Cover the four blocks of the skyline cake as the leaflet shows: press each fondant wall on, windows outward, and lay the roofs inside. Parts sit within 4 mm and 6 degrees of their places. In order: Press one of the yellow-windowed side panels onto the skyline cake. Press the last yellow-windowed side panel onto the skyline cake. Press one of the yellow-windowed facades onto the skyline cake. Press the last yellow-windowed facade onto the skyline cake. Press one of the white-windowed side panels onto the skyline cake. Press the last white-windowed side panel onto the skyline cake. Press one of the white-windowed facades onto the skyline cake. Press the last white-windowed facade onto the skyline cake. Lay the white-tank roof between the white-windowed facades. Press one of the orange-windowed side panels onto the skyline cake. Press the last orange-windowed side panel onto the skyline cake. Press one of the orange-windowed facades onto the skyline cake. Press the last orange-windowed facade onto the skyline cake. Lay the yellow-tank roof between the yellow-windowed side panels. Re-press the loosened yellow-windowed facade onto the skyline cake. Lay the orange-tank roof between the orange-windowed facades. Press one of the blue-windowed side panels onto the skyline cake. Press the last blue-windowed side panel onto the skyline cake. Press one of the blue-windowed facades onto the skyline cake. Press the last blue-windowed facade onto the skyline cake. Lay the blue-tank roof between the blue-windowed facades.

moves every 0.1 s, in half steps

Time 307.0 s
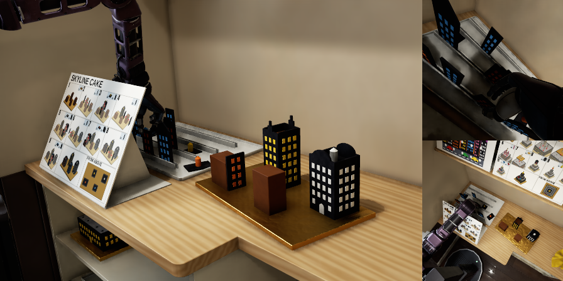C518 R444597590475594478572533560022t513522604i520557606m505557605r492534555l482533550e442494545

hold
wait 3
Rt500505500i500494500m500495500
hold
Rt500505500i500494500m500494500
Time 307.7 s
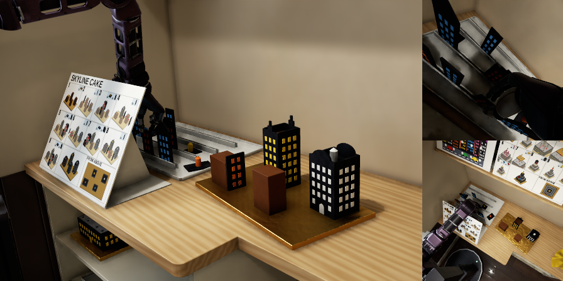C518 R444597590475594478572533560013t513526605i520552606m505553606r492534555l482533550e442494545

Rt500505500i500494500m500494500
Rt500504500i500494500m500494500
Rt500504500i500493500m500494500
Rt500505500i500494500m500494500
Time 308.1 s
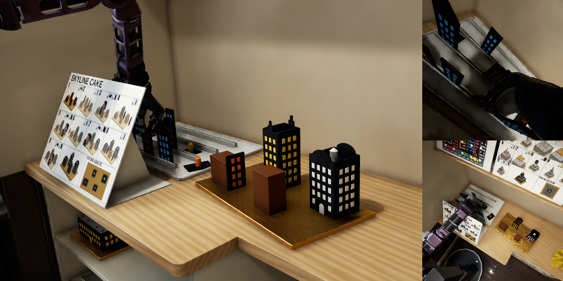C518 R444597590475594478572533560003t513530605i520545606m505546606r492534555l482533550e442494545

Rt500502499i500497499m500499499
Rt500507497i499497498m500498498r500500499l500500499
Rr500500497l500500498
Rt501508498i499496499m500497499l501500498
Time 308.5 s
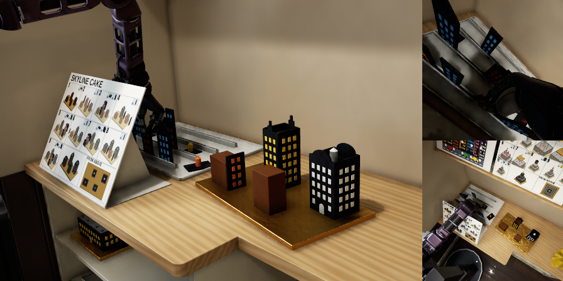C518 R444597590475594478572533560002t513531604i520545606m506545605r492534553l482533548e442494545

Ri499495499l501500498
Rr500500498l501500498
hold
hold
R497476501r500501498l500501499
